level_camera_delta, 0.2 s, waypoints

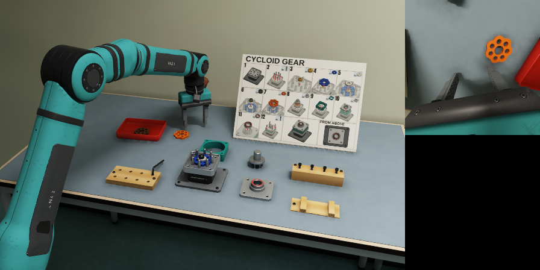R -32 720 1374, 0 100 0, -95 0 -32, 66. Camera 749, 0 49 87, 100 1 0

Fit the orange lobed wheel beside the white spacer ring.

R496500497500500500500
